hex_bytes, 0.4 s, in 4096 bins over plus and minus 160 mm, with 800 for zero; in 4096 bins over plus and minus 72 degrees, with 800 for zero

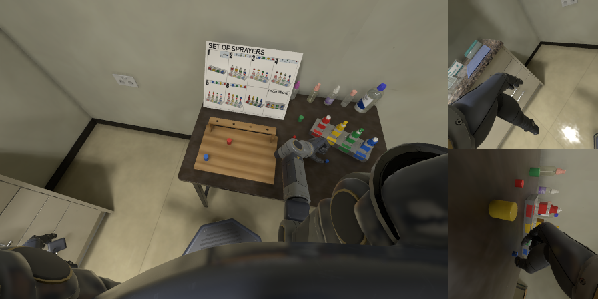R 429 715 350, 74 60 -31, 39 0 92, 17, tips 15 24 124, 15 69 126, 6 43 74, -10 40 66, -22 39 60. L -452 579 -13, 0 100 0, 79 0 -61, 96, tips 15 12 123, 21 -106 124, 4 -106 125, -13 -107 122, -28 -104 102. Base. Camera 743, 0 88 47, 100 0 0

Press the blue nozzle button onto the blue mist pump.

7F17F67AA80A99482DD4D800800800800800800800800800800800800800800800800800800800800800000800800800800800800800800800800800800800800800800800800
